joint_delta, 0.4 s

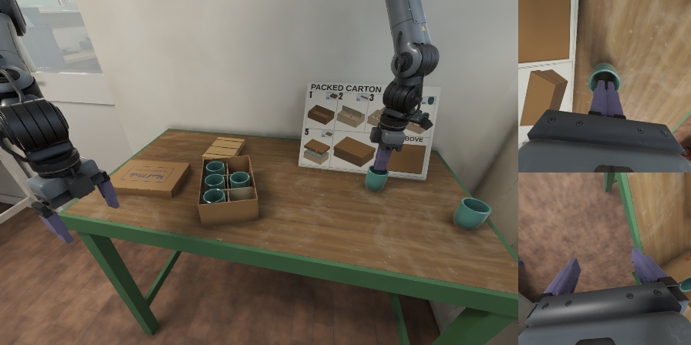R joints -26 13 -16 98 -12 -69 -16, 227 -199 132, 0 0 -100, -73 69 0, 94. L joints 10 61 -67 61 -30 -4 -40, 219 559 88, 0 0 -100, 87 -50 0, 4. Torso joints 786. Base. Camera 679 31 484, -78 25 -57, 32 95 -2

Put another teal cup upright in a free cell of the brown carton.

L512449490417509523473525 B500500500
